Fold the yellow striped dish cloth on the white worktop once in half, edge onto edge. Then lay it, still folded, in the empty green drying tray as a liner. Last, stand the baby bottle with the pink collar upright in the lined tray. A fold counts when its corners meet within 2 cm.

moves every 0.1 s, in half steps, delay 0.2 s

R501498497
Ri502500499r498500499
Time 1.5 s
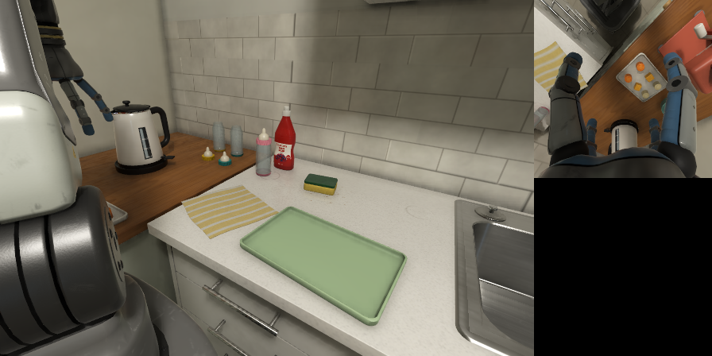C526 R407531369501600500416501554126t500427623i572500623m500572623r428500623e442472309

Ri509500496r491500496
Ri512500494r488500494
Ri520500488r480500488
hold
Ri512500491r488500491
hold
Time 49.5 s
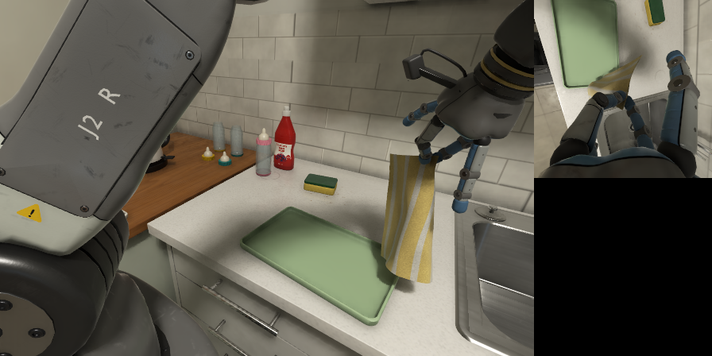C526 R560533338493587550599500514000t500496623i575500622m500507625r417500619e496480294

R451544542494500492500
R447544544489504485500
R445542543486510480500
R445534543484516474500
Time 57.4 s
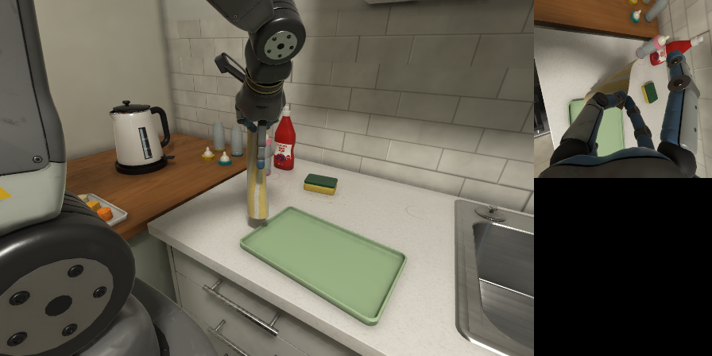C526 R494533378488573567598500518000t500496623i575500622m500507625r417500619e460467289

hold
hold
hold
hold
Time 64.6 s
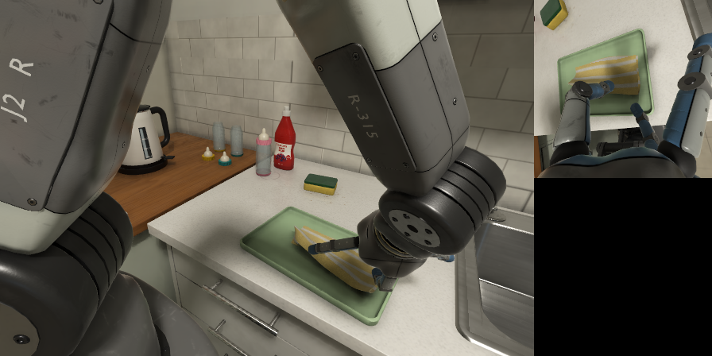C526 R541568327516579559493561421037t500475623i596500608m500525623r404500608e487474288

R490482502
hold
R500498500
hold
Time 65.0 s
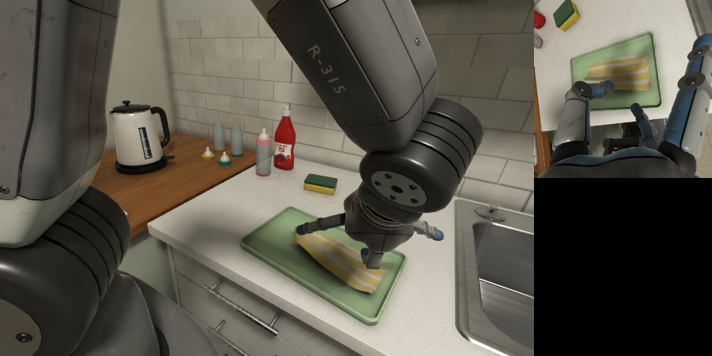C526 R537562329516579559493561421037t500475623i596500608m500525623r404500608e478470288

R499498503
R493506519499498503500
R485514540495494504500
R479520560492492506500
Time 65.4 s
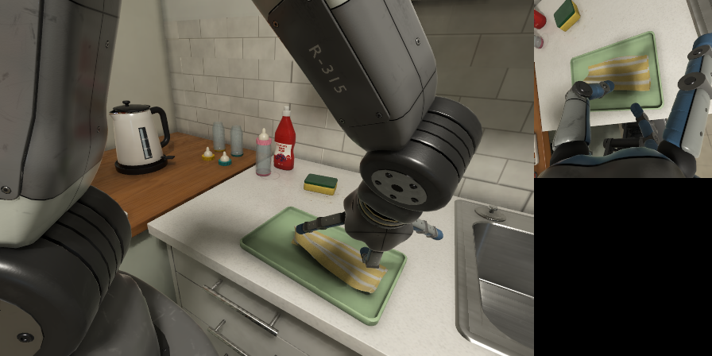C526 R537562330516579559493561421037t500475623i596500608m500525623r404500608e478470288

R475522575490492507500
R473524581488492508500
R471526581488490508500
R471526577490492507500
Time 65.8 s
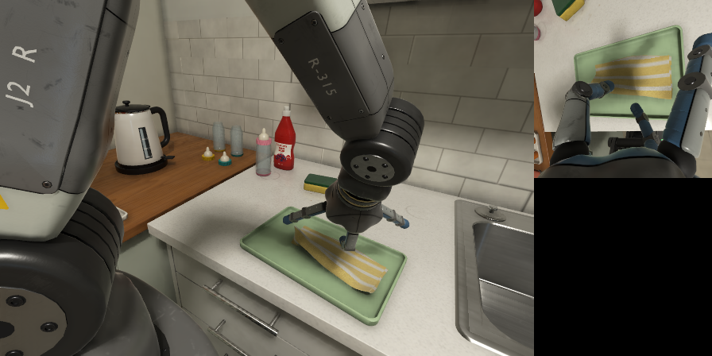C526 R532567344509584554495555417037t500475623i596500608m500525623r403500608e480471293

R476524568491492504500
R480528547495494502500
R485532525
R489532509501500502500
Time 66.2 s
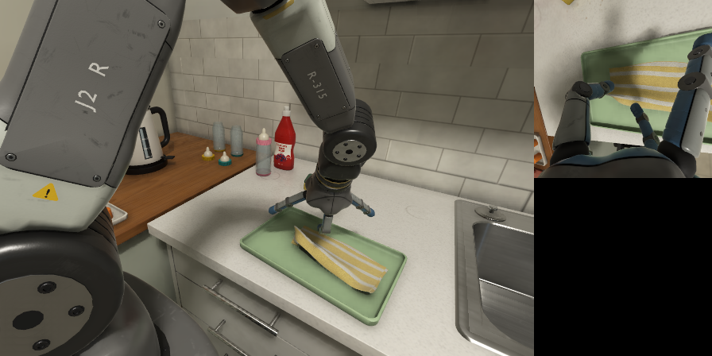C526 R526573360502588547499547412037t500475623i596500608m500525623r403500608e484475303

R491530500
R493526494500500500500
R494524492
R494520492
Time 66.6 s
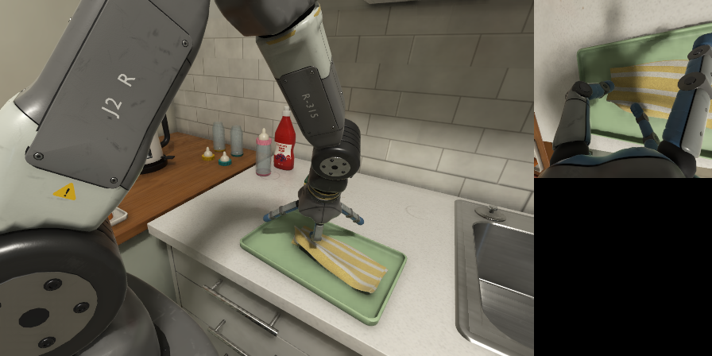C526 R524582362501588547498547412037t500475623i596500608m500525623r403500608e487478308

R496518491
R497510493
R498498495
R498480496
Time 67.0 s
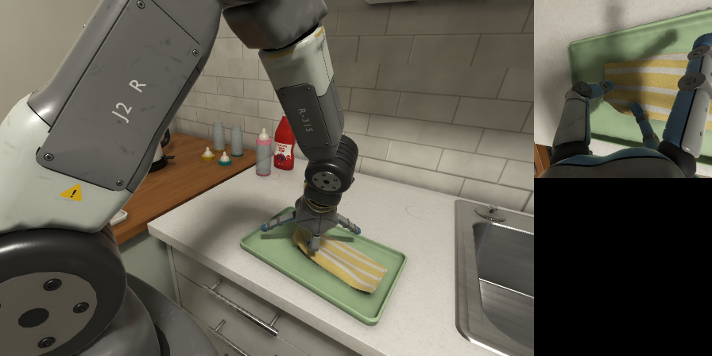C526 R523586361501588547498547412037t500475623i596500608m500525623r404500608e489480309

R499462498
R496452502
R494448507
R491442515
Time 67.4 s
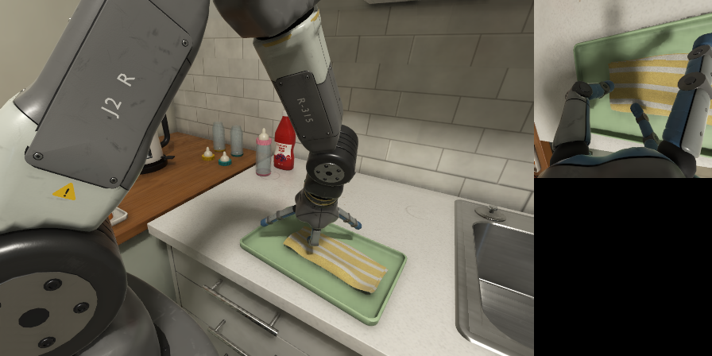C526 R523580361501588547498547412037t500475623i596500608m500525623r403500608e487478308

R491438519
R492448517
R492462512
R496478506
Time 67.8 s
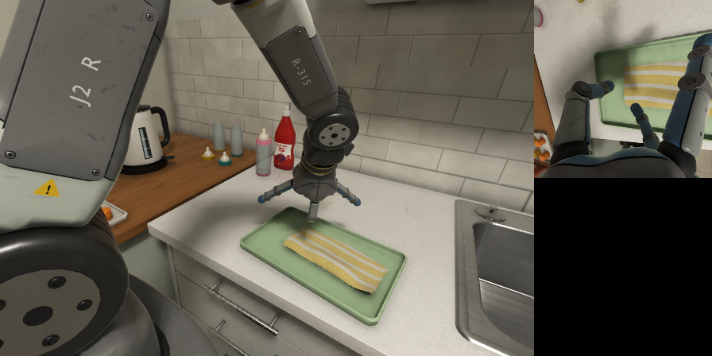C526 R521568365501588547498547412037t500475623i596500608m500525623r403500608e480474304

hold
R501498497
hold
R498498501502498499500t500495500m500505500
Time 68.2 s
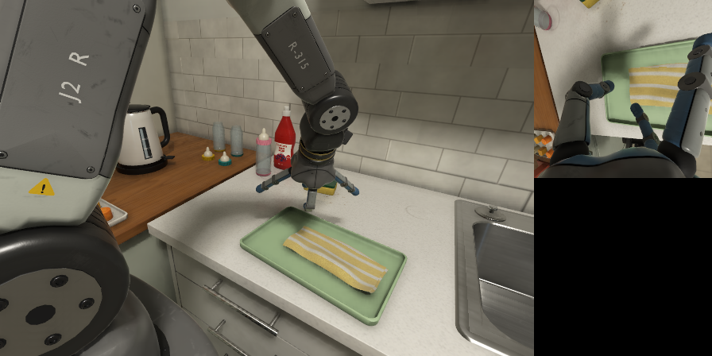C526 R520565366501588547498547412037t500475623i596500608m500525623r403500608e478472303

R493492519505488491500t500483500m500517500
R487484539507478481500t500477500m500523500
R482476561510468473500
R478470576512462468500
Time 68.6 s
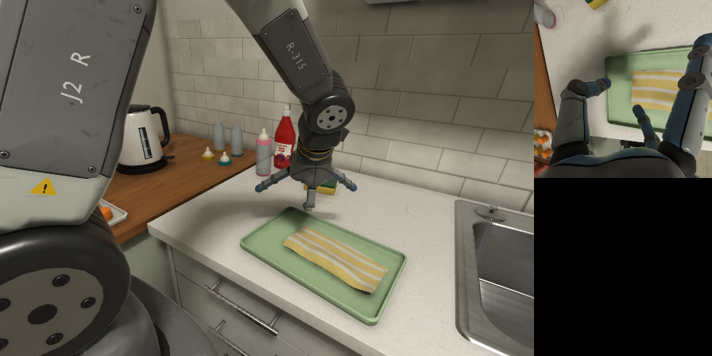C526 R519564369502587549506549413055t500465624i596500608m500534624r403500608e477472304

R474470582514458467500
R474470582515458467500
R475470584516456464500
R476474586516456464500
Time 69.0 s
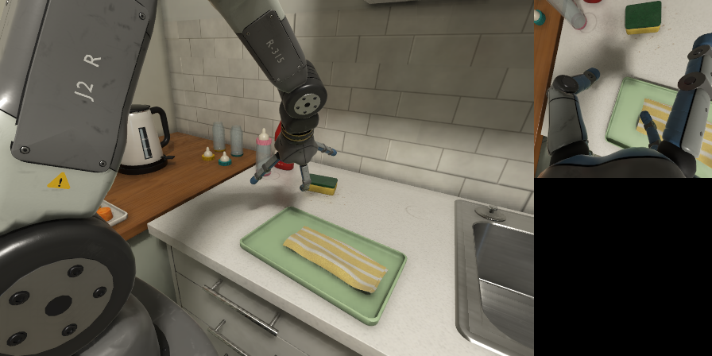C526 R514558386506582557542550424083t500451623i596500608m500548624r403500608e475473308

R476478586516456464500
R476480588515456465500
R475482590515456465500
R475486590516456464500
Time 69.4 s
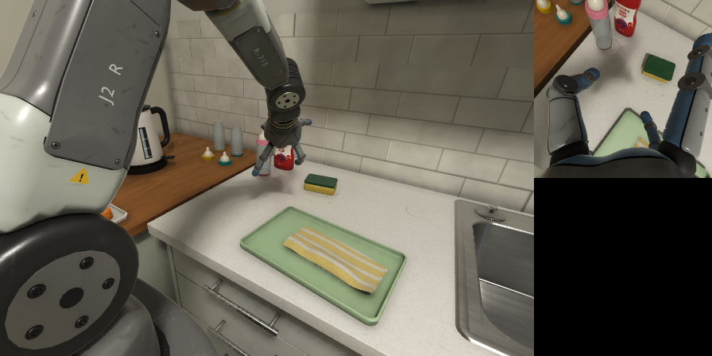C526 R509553406506573568576541450084t500451623i596500608m500548623r403500608e474476314

R475490590516456464500
R475494590515458467500
R477494585514460469500
R480494575513464472500
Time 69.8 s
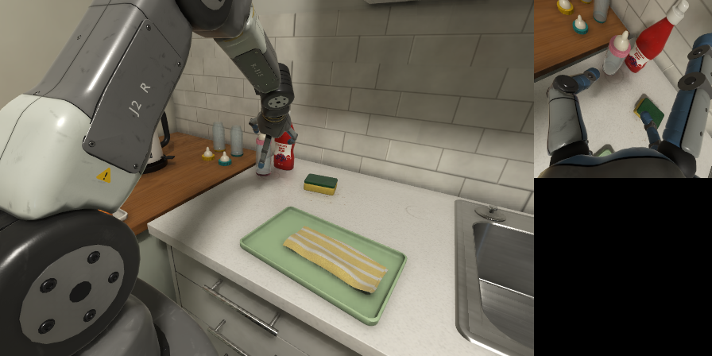C526 R503552427500564577596521482084t500451623i596500608m500549623r403500608e476483325

R484496556512472477500
R491496537509480485500
R497496517505490491500
hold
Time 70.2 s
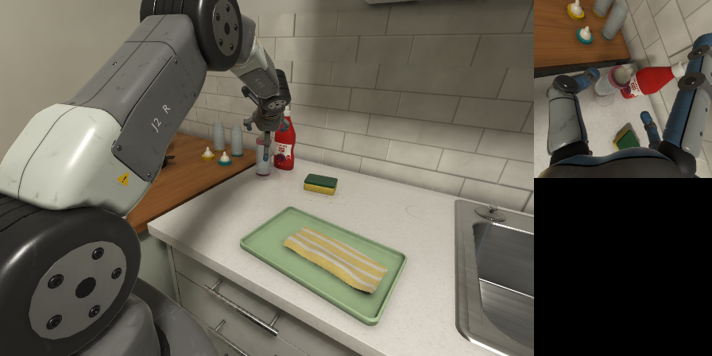C526 R498551442493558581600502508084t500451623i596500608m500549623r403500608e477493335

R501496497
R501496497
hold
R500500500t500505500m500496500
R499512512
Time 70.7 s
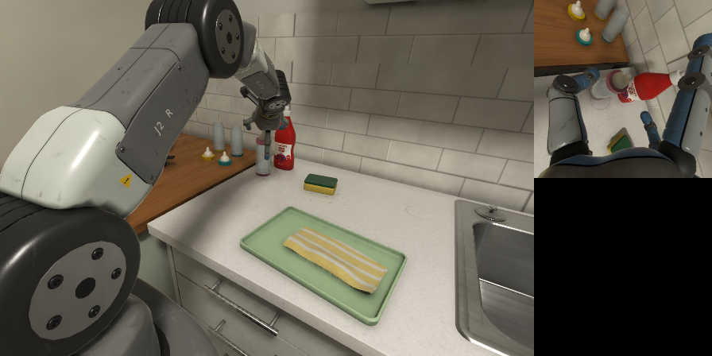C526 R498551444492558581599500510084t500451623i596500608m500549623r403500608e478495337

R498526525t500505500m500495500
R497532532t500502500
R497532532t500508499i497500502m500488498r503500502
R498528529t500504499i499500500m500494499r501500501
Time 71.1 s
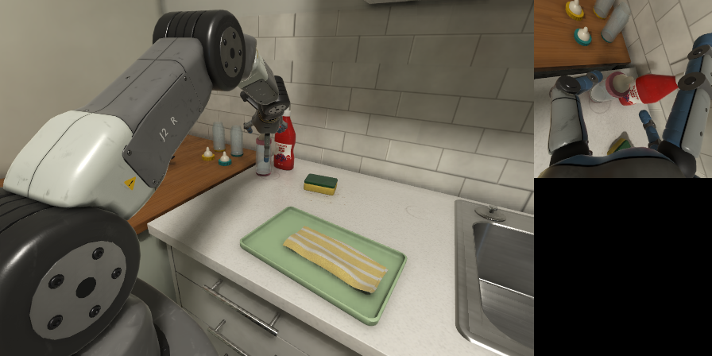C526 R497556448492558581599500510075t500456623i596500608m500545623r403500608e478499339

R498524525t500499500i501500499m500501500r499500500
R498520521
R499516516i501500500
R500508509t500499500m500502500
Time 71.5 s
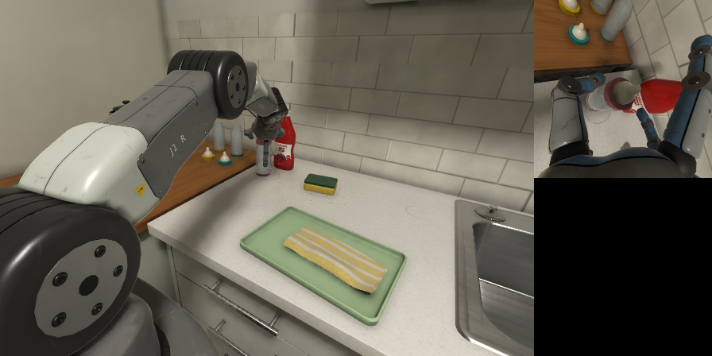C526 R497562454492558581599500510067t500459623i596500609m500540623r403500608e478509345

Ri499500501
hold
hold
Ri502500498
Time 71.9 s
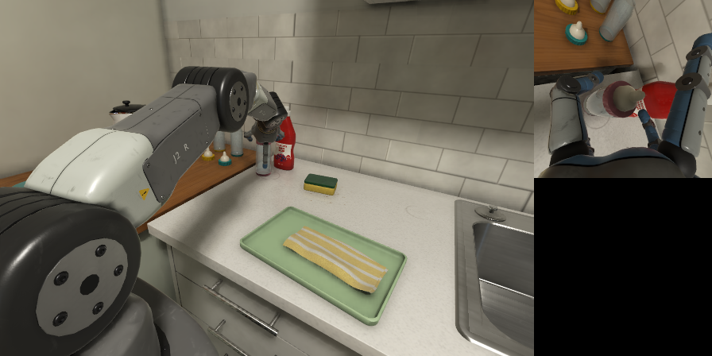C526 R497564457492558581599500510072t500457623i596500609m500543623r405500610e478514347

Rt500506500i502500498m500494500
Rt500512500m500488500
R500498496t500512500m500488500
Rt500512500m500488500
Rt500503499m500496499r499500499
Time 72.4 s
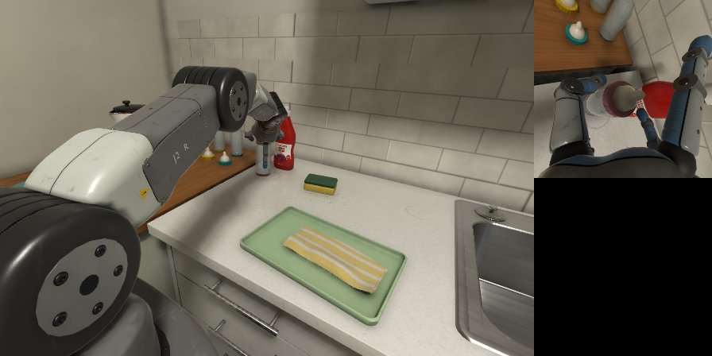C526 R497564456492558581599500510054t500467623i594500610m500534623r405500610e479514347

Rt500507498i500500499m500489497r501500500
Rt500512495i498500502m500482493r503500503
Rt500514495i495500504m500480493r505500504
Rt500514495i495500504m500480493r505500504
Ri495500504r505500504
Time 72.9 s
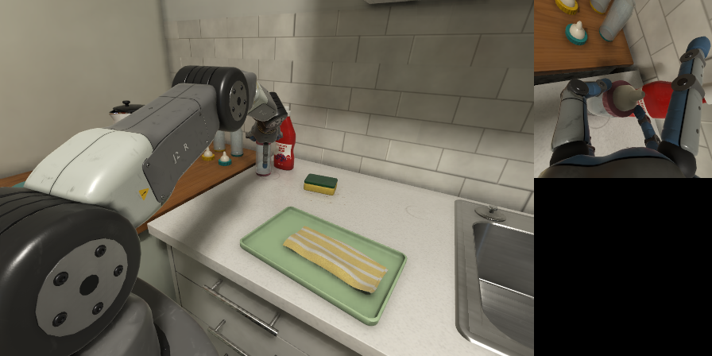C526 R497564456492557581599500510046t500471623i592500612m500530623r407500612e479514347

Rt500514495i496500503r505500504
Ri497500502
hold
R500494496
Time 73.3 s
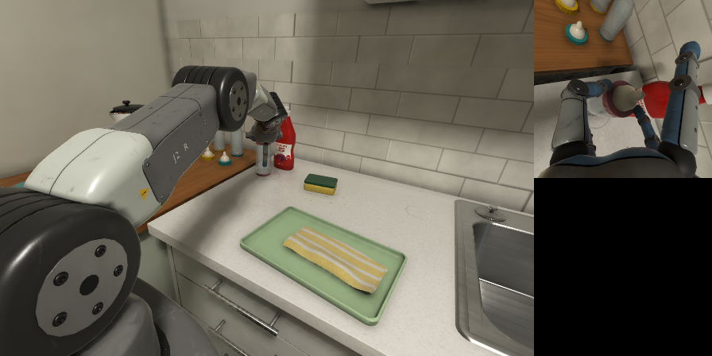C526 R497564456492557581599500510045t500471623i587500616m500529623r413500616e479514347

R502474490i498500501
R506452484
R510444473i497500502
R513446461i497500502
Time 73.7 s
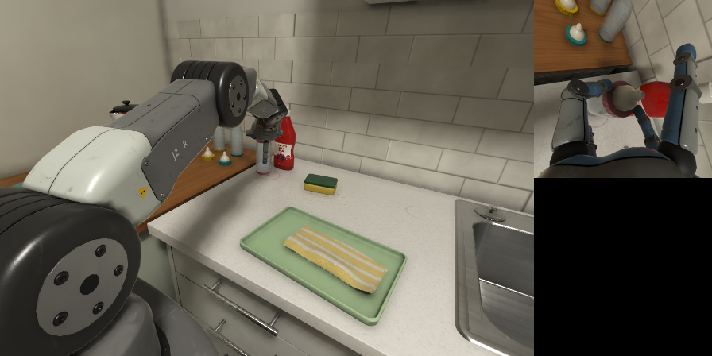C526 R497561456492557581599500510045t500471623i584500618m500530623r415500617e478512346

R520462438
R530480416
R536490402i500500499
R538494395
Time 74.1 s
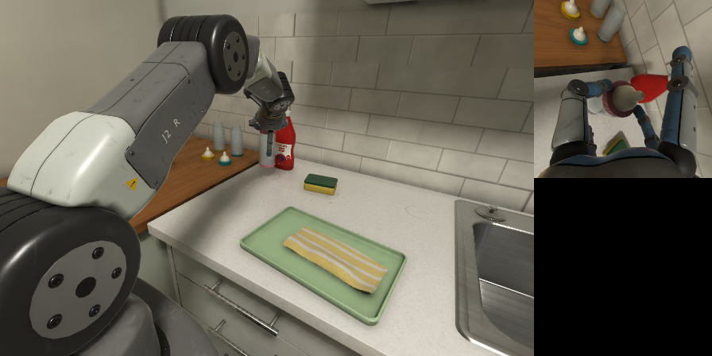C526 R501552446492557582600500510045t500471623i581500620m500530623r415500617e479500340

R538496395i499500500
R539498394i496500502
R539498394i495500503
R538498395
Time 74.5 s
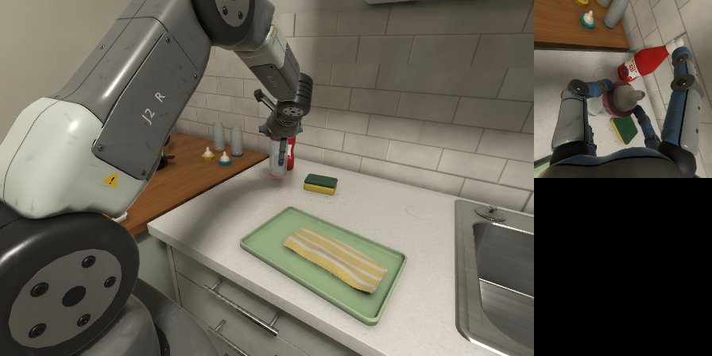C526 R509551424492557582600500510045t500471623i581500619m500530623r415500617e481486326

R538498395
R538496397
R540496396
R538498397
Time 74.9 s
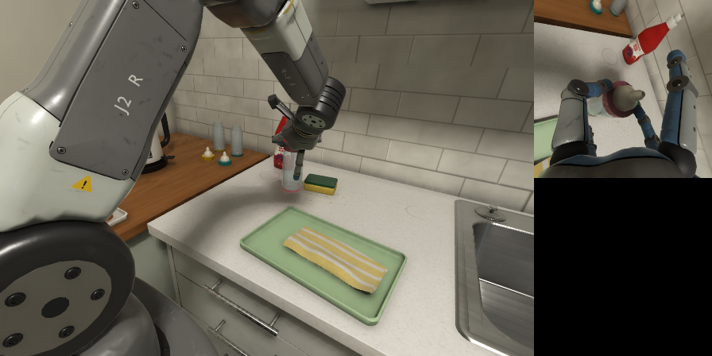C526 R517550401492557582600500510045t500471623i576500622m500530623r415500617e483479314

R538498395
R538496395
R537496399
R535498409
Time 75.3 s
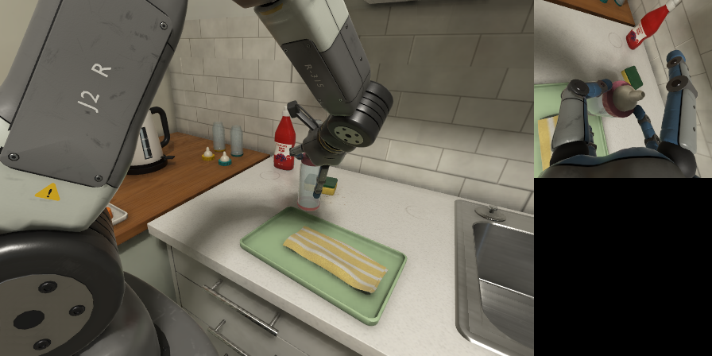C526 R526550379492557582600500510045t500471623i576500622m500530623r415500617e484475304

R527510428
R518522452
R511530471
R506530484
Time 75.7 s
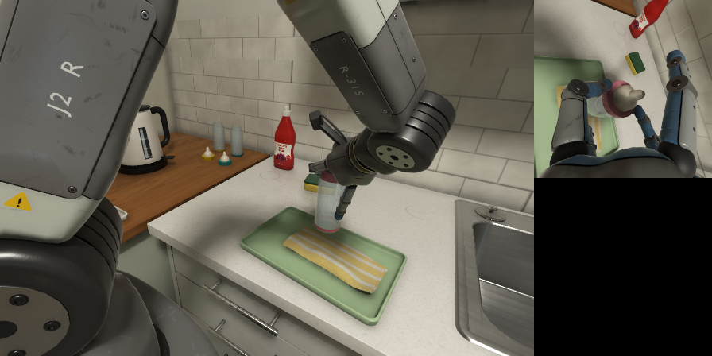C526 R532551361492557582599500510045t500471623i576500622m500530623r415500617e486474296

R503520492
hold
R498498496499500498500
hold
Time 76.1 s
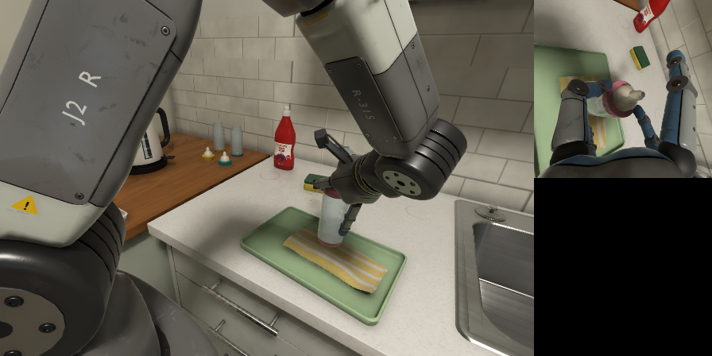C526 R534556358491557582599500510045t500471623i576500622m500530623r415500617e490476296

R499498498
hold
hold
hold
R499508498
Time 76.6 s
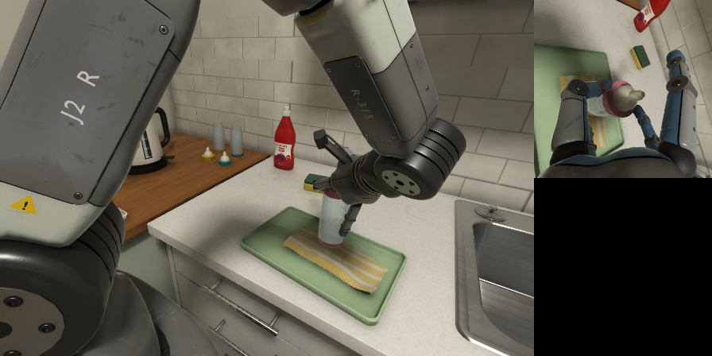C526 R534556358492557581599500510045t500471623i576500622m500530623r415500617e490476296

R499520498
R499520498
R501514497
R501510497
R499506498
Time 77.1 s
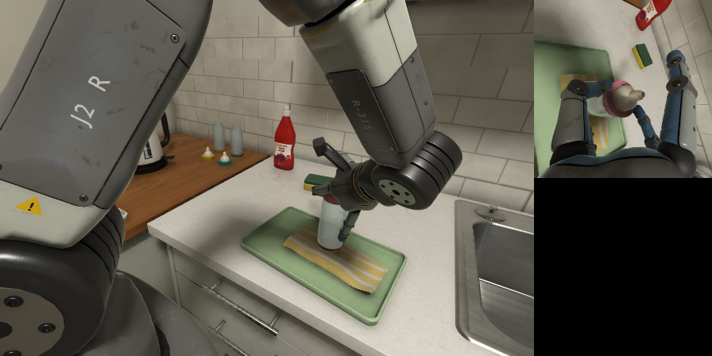C526 R534560358492557581599500510045t500471623i576500622m500530623r415500617e492478297

R499502498
R499500498
hold
hold
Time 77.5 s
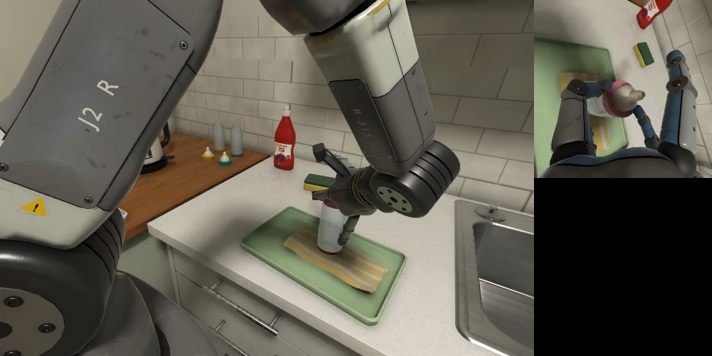C526 R534562358492557582599500510045t500471623i576500622m500530623r415500617e493478297

Rt500507498m500490497
Rt500499500m500499500
Rt500498500m500502500
Rt500496500m500504500
Rt500490500i506500497m500511500r497500498
Rt500478500i511500494m500522500r494500496
Rt500482500i514500491m500518500r492500494
Ri512500491r493500494
Ri510500492r494500495
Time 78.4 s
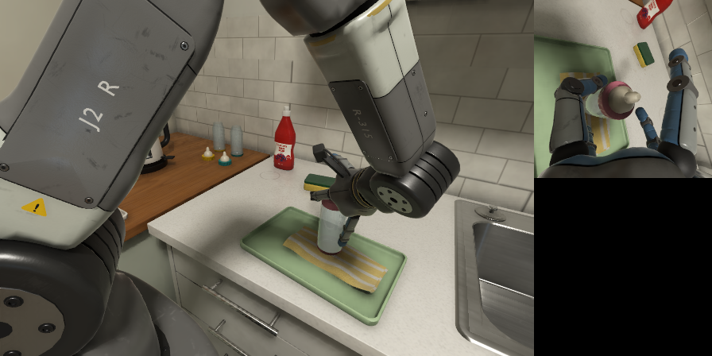C526 R534562358492557581599500510067t500460623i580500620m500540623r413500616e493479297

Ri508500494r497500497
Rr495500495
Rr497500497
Rr498500498
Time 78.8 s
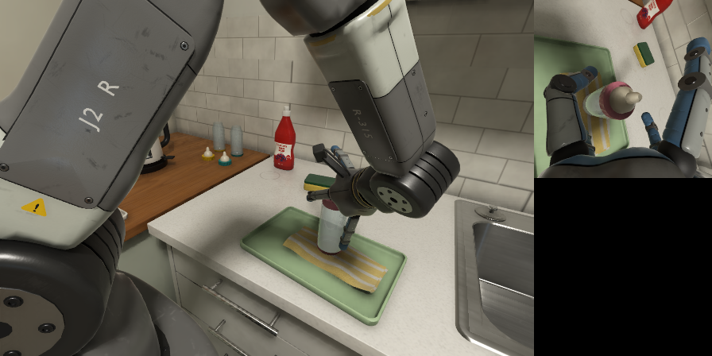C526 R534562358492557581599500510090t500448623i594500611m500551623r408500612e493479297

hold
Rr498500498
R499496498r498500498
R500486491
R501470478r497500497
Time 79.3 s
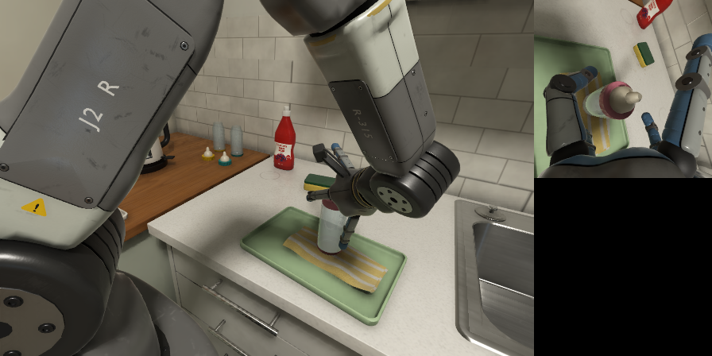C526 R534562358492557581599500510090t500448623i596500609m500552623r409500613e493479297

R501456469
R501450464
R501446464
R501442464
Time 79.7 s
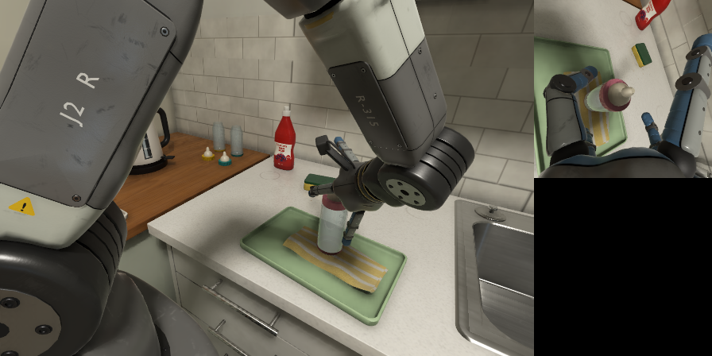C526 R534556355492557582599500510090t500448623i596500609m500552623r410500614e490476294

R502438466
R502428466
R502430471
R501444478
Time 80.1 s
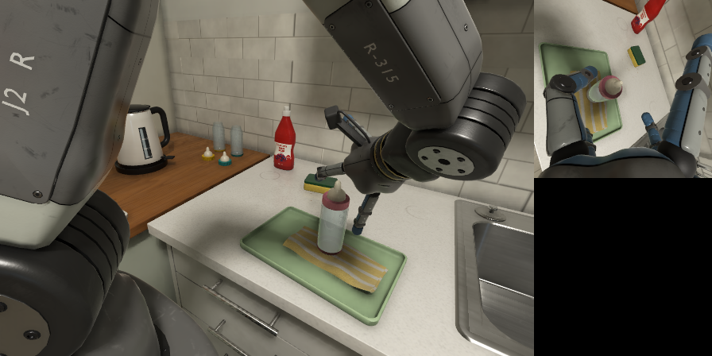C526 R535544347492557581599500510090t500448623i596500609m500552623r410500614e483472290

R500466485
R501484493
hold
hold
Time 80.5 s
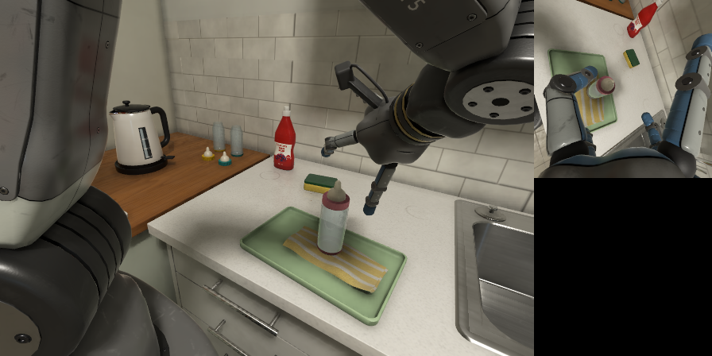C526 R535532342492557581599500510090t500448623i596500609m500552623r410500614e478470288

hold
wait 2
R497498499
hold
hold
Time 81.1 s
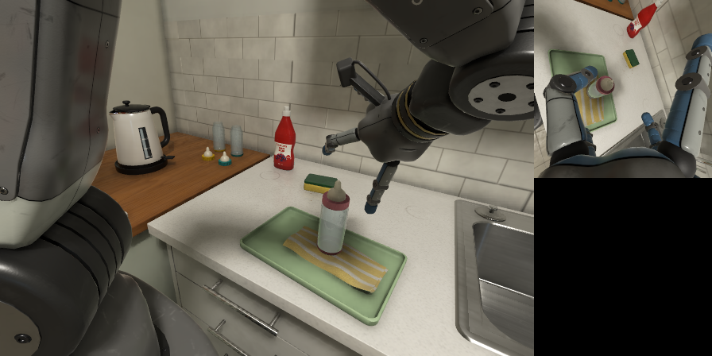C526 R535532342492557581599500510090t500448623i596500609m500552623r410500614e478470288

hold
hold
hold
hold
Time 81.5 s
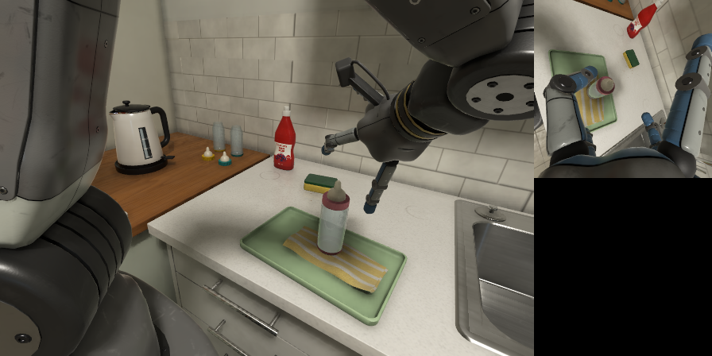C526 R535532342492557581599500510090t500448623i596500609m500552623r410500614e478470288

hold
hold
hold
hold
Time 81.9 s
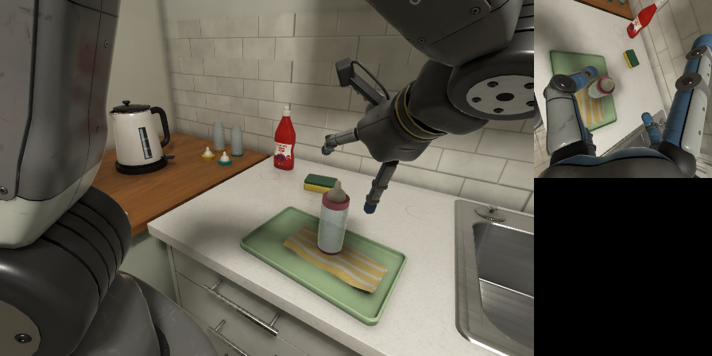C526 R535532342492557581599500510090t500448623i596500609m500552623r410500614e478470288

done
